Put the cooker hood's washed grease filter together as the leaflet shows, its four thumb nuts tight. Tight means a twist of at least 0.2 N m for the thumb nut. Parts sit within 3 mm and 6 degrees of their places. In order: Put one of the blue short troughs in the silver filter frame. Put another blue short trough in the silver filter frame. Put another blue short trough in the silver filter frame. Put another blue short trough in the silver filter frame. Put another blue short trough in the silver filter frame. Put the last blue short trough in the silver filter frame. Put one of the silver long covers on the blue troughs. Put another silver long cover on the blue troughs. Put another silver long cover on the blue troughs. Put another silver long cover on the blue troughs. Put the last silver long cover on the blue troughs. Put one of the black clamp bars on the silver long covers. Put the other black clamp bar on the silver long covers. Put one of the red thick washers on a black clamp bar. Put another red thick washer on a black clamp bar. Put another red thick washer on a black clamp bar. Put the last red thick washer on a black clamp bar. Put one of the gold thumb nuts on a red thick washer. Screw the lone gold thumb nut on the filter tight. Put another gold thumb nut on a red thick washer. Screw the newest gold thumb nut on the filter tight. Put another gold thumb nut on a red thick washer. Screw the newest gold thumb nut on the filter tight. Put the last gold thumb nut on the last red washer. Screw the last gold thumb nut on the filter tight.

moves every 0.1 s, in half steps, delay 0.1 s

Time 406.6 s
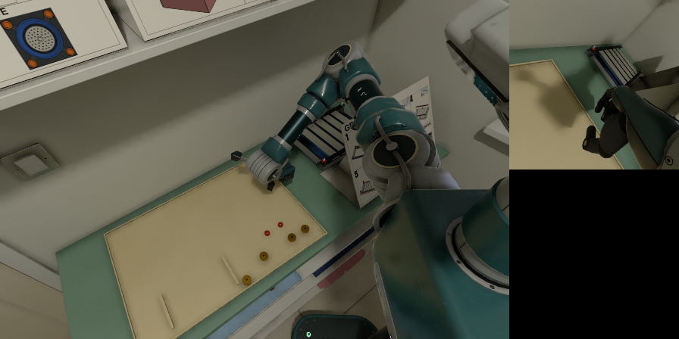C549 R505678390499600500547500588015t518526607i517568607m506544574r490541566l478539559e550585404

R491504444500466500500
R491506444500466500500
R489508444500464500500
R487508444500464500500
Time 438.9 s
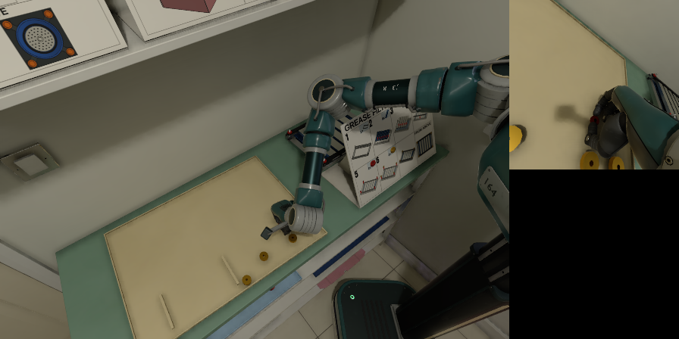C549 R508696360500600500458500591005t517532606i519560608m506544568r490540561l479539555e543603401

R500496500m500500497r500501498l500501498
R502492500
R502490498
R502488496t501502499i500495498m500501499r499501499l500501499
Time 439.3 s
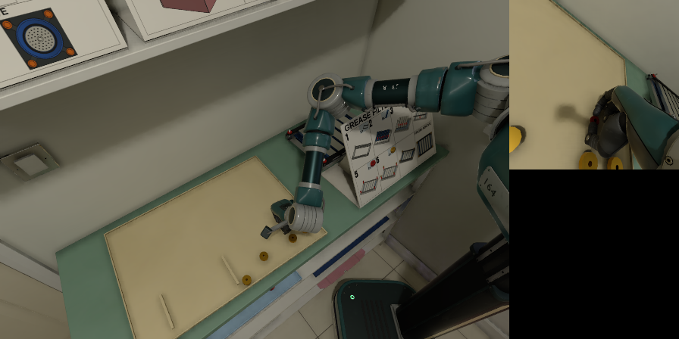C549 R508695360500600500458500591004t517533606i519560608m506544565r490541558l479540553e543602401

R500484496
R500482498
R500484500
hold
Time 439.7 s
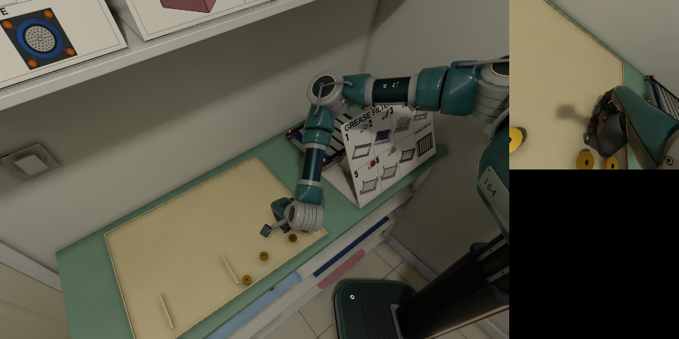C549 R508692360500600500459500591005t518532607i518560608m506545565r490541558l478541552e542601402

hold
hold
R502484502
R502468510
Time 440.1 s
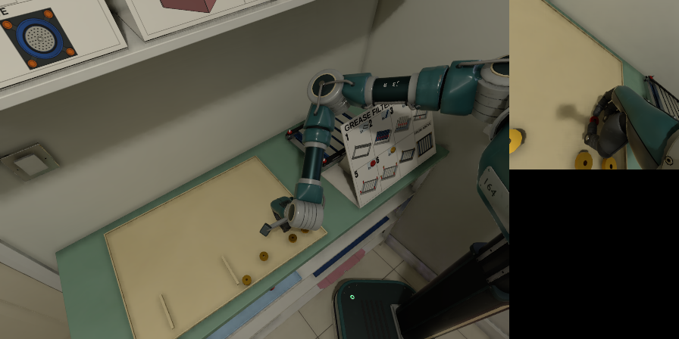C549 R508691360500600500458500591005t518532607i518560608m506545565r490541558l478541552e542600402

R502458520500506500500
R503458530500514500500
R503470538500524500500
R503484542502530500500
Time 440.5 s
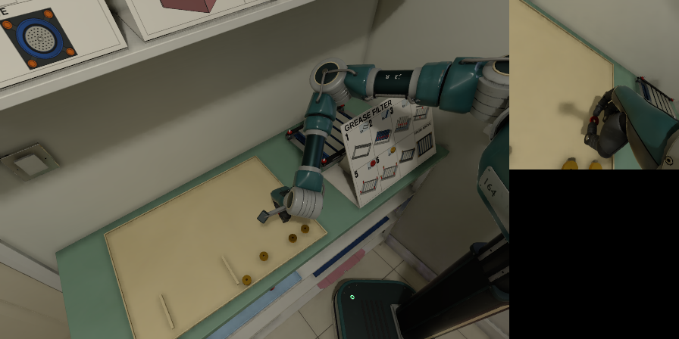C549 R508683365500600500465500594005t518532607i518560608m506545564r490541558l478541552e544595407

R501490542502534500500
R501492542500534500500
R503492544500534500500
R503492546500534500500
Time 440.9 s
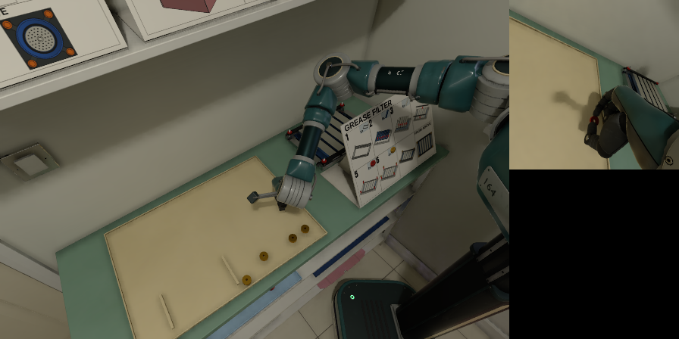C549 R508681375500600500489500599005t518532607i518560608m506545564r490541558l478541552e547594411

R503492544502534500500
R503490544502534500500
R505490542500534500500
R505490542500534500500
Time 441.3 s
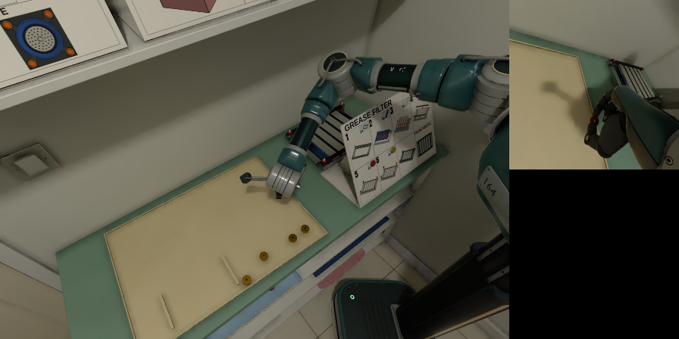C549 R508679385500600500514500599005t518532607i518560608m506545564r490541558l478541552e550594415

R505492544502534500500
R503492542500534500500
R503494542500534500500
R503494544500534500500
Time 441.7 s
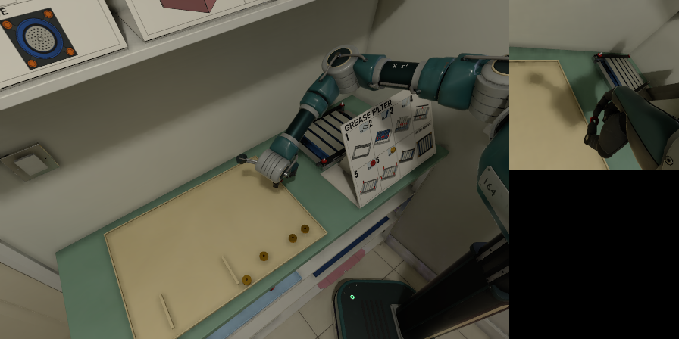C549 R509678394500600500539500592005t518532607i518560608m506545564r490541558l478541552e553593418

R503492544500534500500
R503490544500534500500
R501492542502534500500
R503494544502534500500
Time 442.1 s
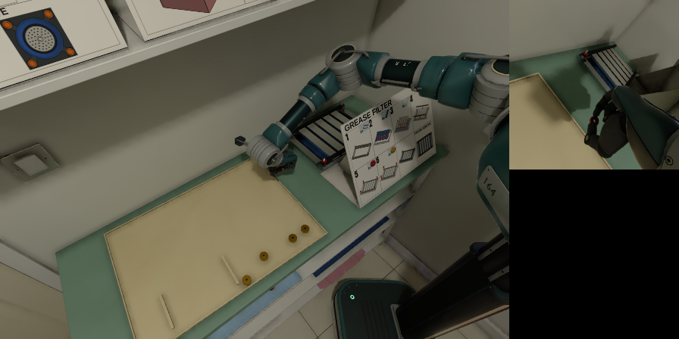C549 R509677404500600500561500580005t518532607i518560608m506545564r490541558l478541552e556593421

R509494546500534500500
R521494548500534500500
R537494551500534502500
R549496555500534502500
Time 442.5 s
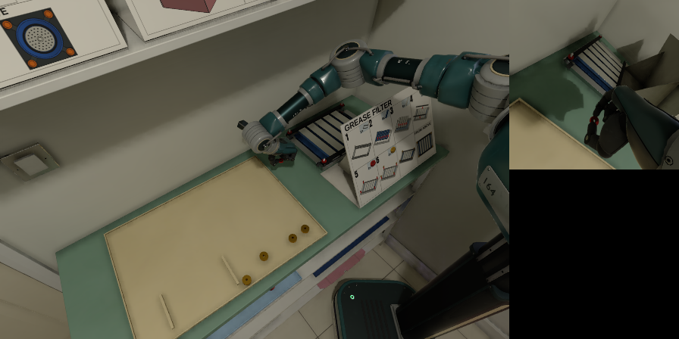C549 R511676414500600500579500562005t518532607i518560608m506545564r490541558l478541552e559592423

R559500555500534500500
R563502553500534498500
R563500553500532500500t499502498i501495497r500501500
R563498553500532500500
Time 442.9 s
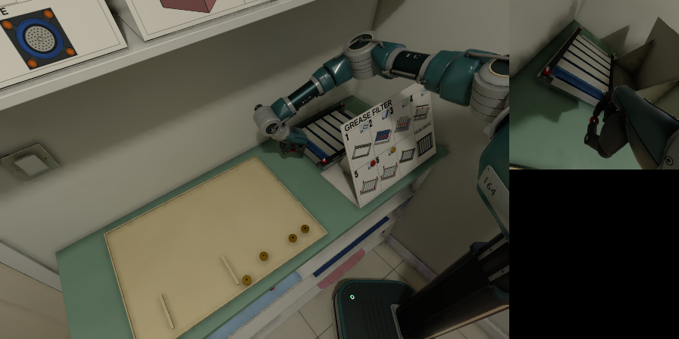C549 R524676426500600500592500540005t518532607i518560608m506545564r490541558l478541552e569591430

R565498553500534500500
R569500553500534500500
R573500551500528500500
R577498547500522500500
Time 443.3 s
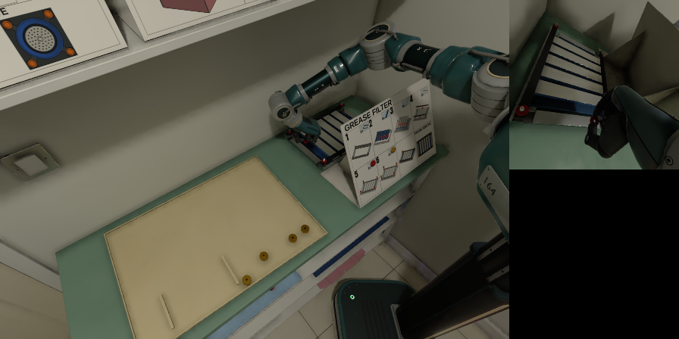C549 R538676438500600500599500517005t518532607i518560608m506545565r490542558l478541552e581588437

R581500543500518498500
R581500541500518498500
R581498539500518500500
R583496538500520500500
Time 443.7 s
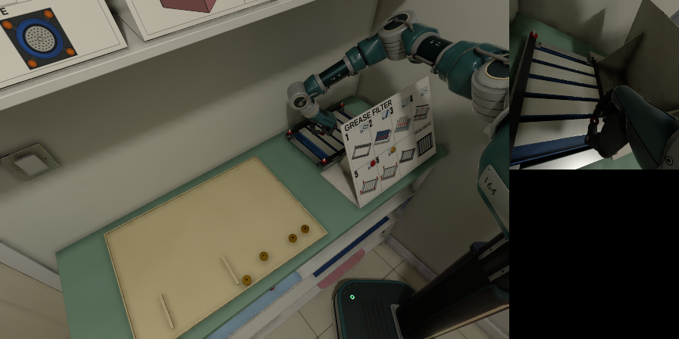C549 R554676448501600500600499503005t518532607i518560608m506545565r490542558l478541552e594584441

R583496538500518500500
R583498540500518500500
R583498540500518500500
R585498540500520500500
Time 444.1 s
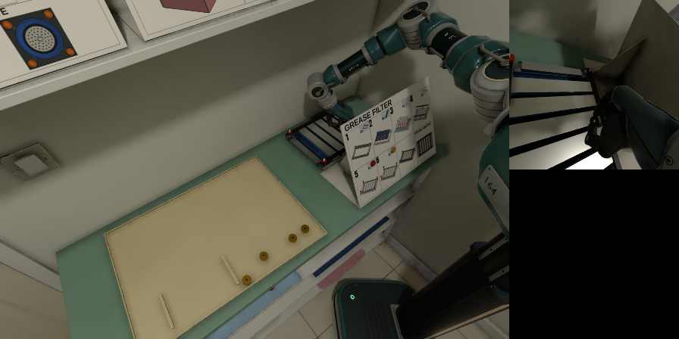C549 R572676457500600500599500489005t518532607i518560608m506545565r490542558l478541552e606578443

R585500538500520500500
R585500534502518500500
R587502526502516500500
R590502516500516500500e540482497
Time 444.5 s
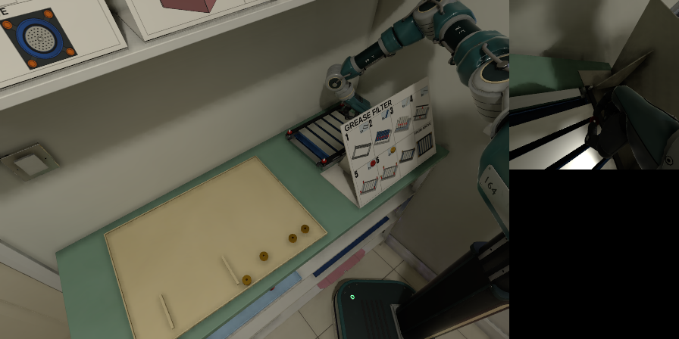C549 R589676465500600500597500475005t518532607i518560608m506545565r490542558l478541552e615572443

R592504506500514500500
R588506498500512500500
R568506495500510498500
R540502495500506500500
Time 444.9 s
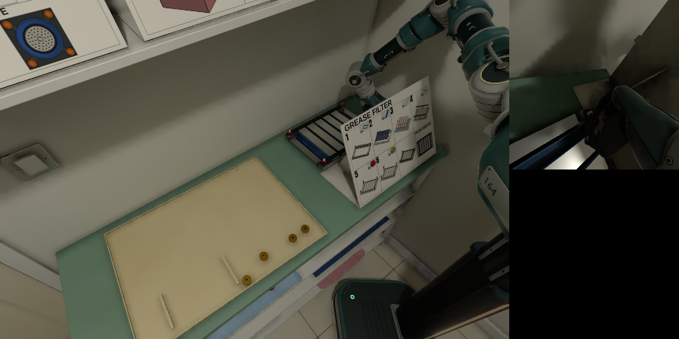C549 R608678466500600500594500466005t518532607i518560608m506545565r490542558l478541552e624567442

R516500496
hold
R500500498
hold
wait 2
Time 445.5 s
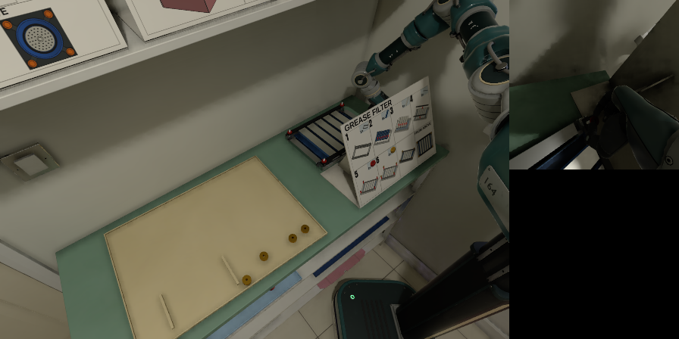C549 R612678466500600500593500464005t518532607i518560608m506545565r490542558l478541552e625565441

R502500496
R504502492
R504504490
R504506490
R504508492
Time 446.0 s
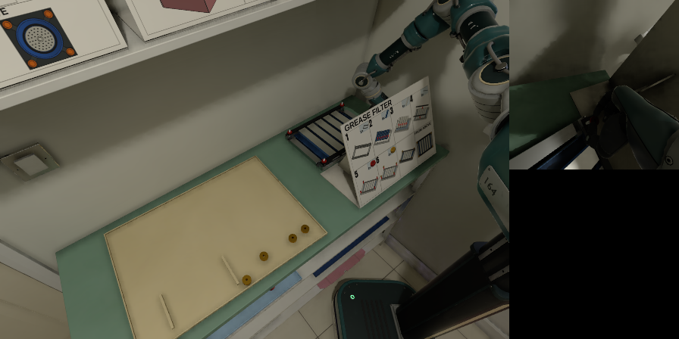C549 R612679465500600500593500464005t518532607i518560608m506545565r490542558l478541552e625565441

R504510492
R502510494
R500510496
R500510498
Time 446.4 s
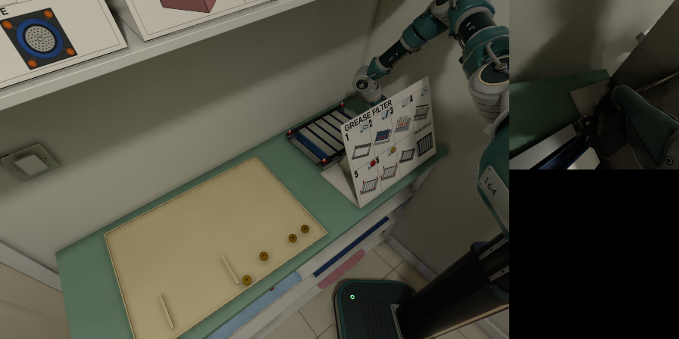C549 R613681464500600500593500464005t518532607i518560608m506545565r490542558l478541552e624566442

R498508498
R498504496
hold
hold
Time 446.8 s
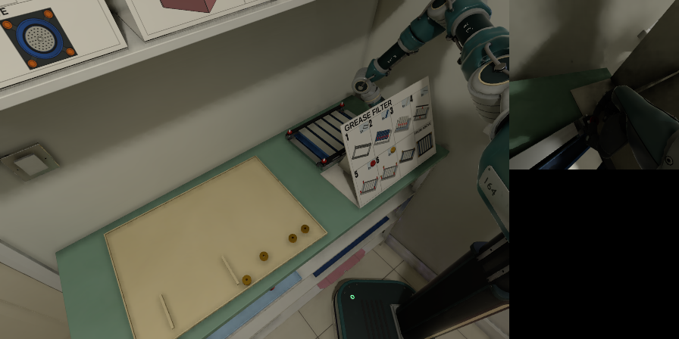C549 R613683464500600500593500464005t518532607i518560608m506545565r490542558l478541552e623567442

hold
R502500500
R504500500
hold
R502498498
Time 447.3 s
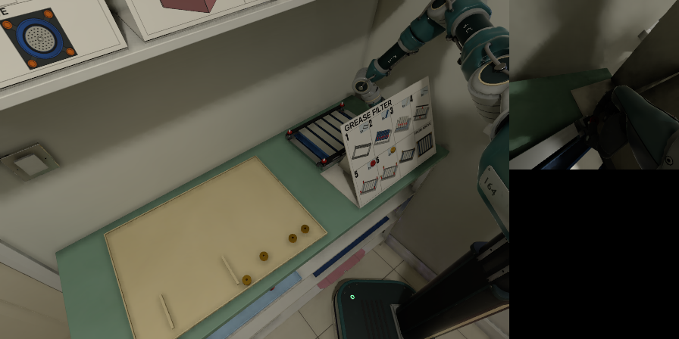C549 R613683464500600500593500464005t518532607i518560608m506545565r490542558l478541552e623567442

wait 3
R500500496
R500504496
R500506498
R500506498
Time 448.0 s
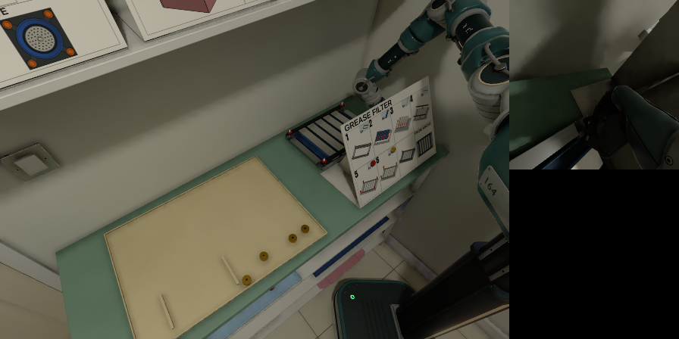C549 R613684464500600500593500464005t518532607i518560608m506545565r490542558l478541552e623567442

R500506498
R500504498
R500502498
hold
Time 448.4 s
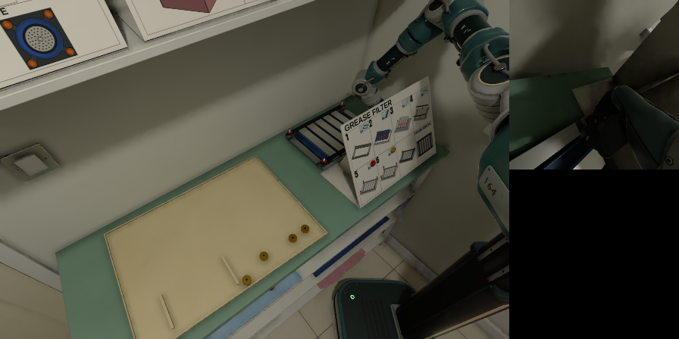C549 R613685464500600500593500464005t517532607i518560608m506545565r490542558l478541552e621568442

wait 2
R500500498
R500502498
R500504498
R500504498
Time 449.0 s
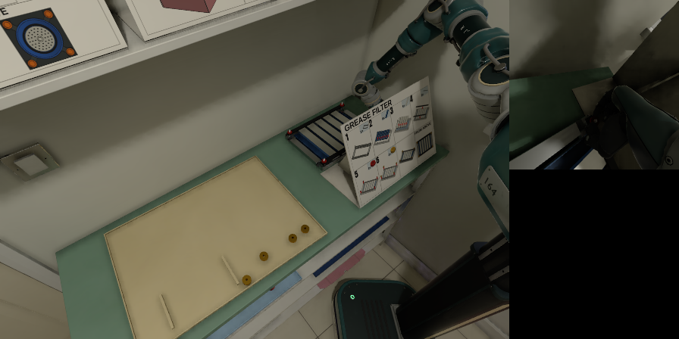C549 R613686464500600500593500464005t517532607i518560608m506545565r490542558l478541552e621569442

R500504498
hold
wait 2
Rt500501500i500498499
Rt500501500i500499500
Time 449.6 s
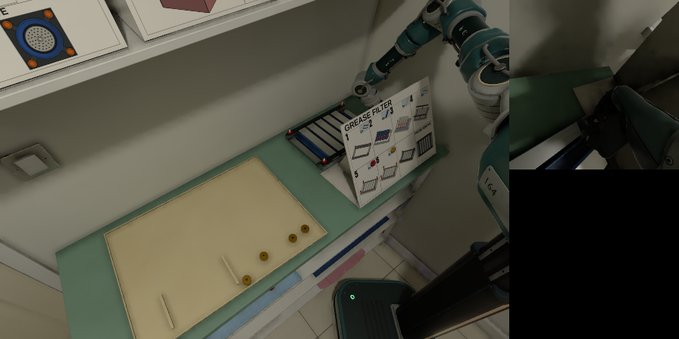C549 R613687464500600500593500464005t517532606i518560608m506545565r490542558l478541552e620569442

Rt500499500i500501500
Rt500498500i500502500
Rt500497500i500503500
Rt500496500i499505500m500499503r500500502l500499502
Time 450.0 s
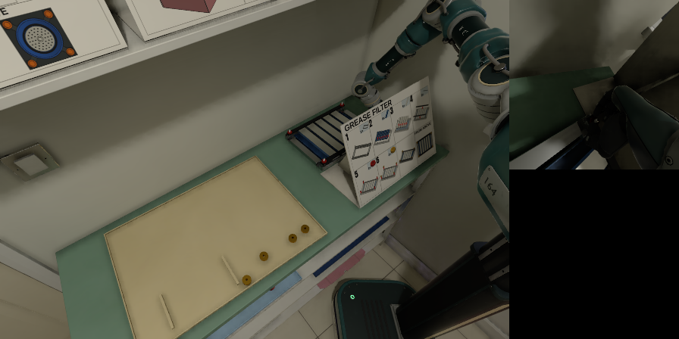C549 R613687464500600500593500464006t517532607i518561608m506545565r490542558l478541552e620569442

R500498496t500498500m500500506r500500504
Rm500500506r500499504l500498505
Rm500500506r500500503l500500503
R500498498r500500502l500500503
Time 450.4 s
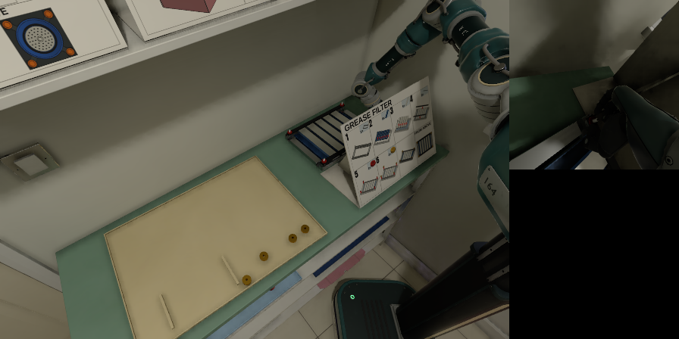C549 R613687464500600500593500464011t517528607i517565608m506544570r490542561l478540555e620569442

Rr500500502l501500502
Rm500500501r500500502
R500498498m500500501l500500502
Rr500499501l500500502
Rr500499501
R500494498
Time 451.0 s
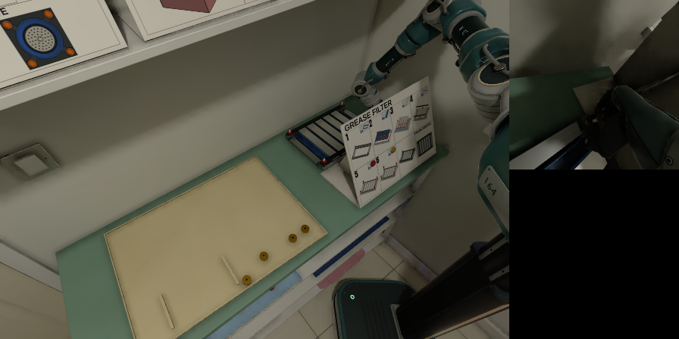C549 R613686464500600500593500464011t517528607i517566608m506544574r490541565l478539559e620569442

R502488498r500499501
R502480498
R500474498
R498470500
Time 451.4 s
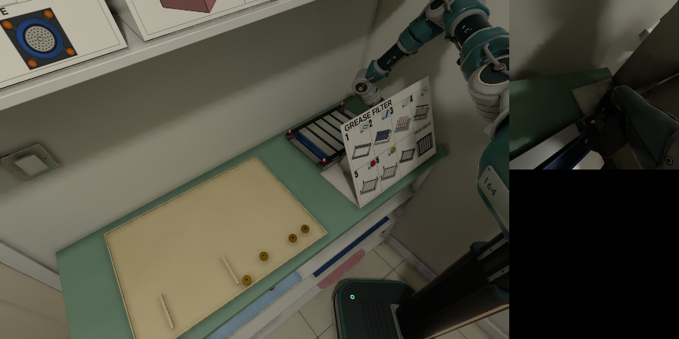C549 R613684464500600500593500464011t517528607i517566608m506544574r490540566l478539560e622568442

R494468502
R492472502e514498498
R492482500
R496490498
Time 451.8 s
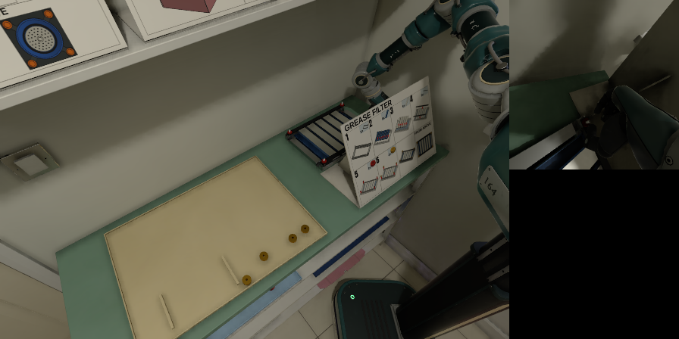C549 R612678465500600500593500464011t517528607i517566608m506544574r490540566l478539560e626565441

R498496498
hold
hold
hold
hold
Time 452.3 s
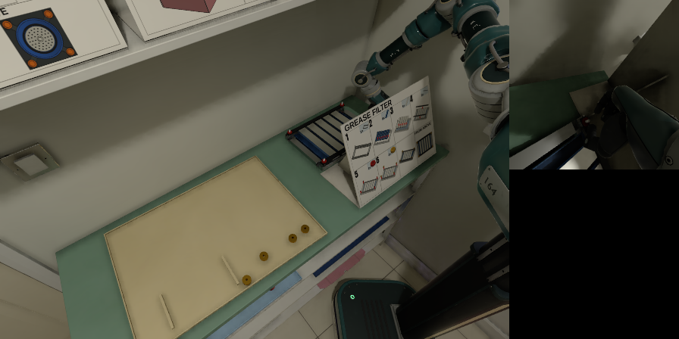C549 R611677465500600500593500464011t517528607i517566608m506544574r490540566l478539560e626565441

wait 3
R482498496500498500500
R462496497500496500500
R438494497500492500500
R420492497500488500500
